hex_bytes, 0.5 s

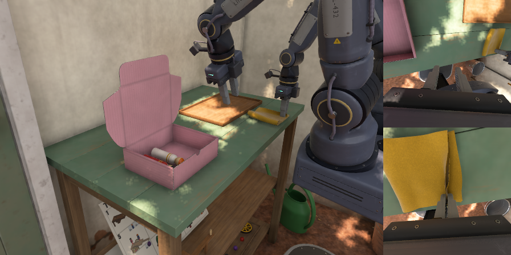R 372 410 1046, 0 100 0, 65 0 76, 2. L 115 250 778, 26 93 27, 64 -37 67, 33. Base. Camera 427, 0 41 91, 100 0 0

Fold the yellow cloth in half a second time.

7FE7DD7F88217FB801FD7800800800800800800B30800800800
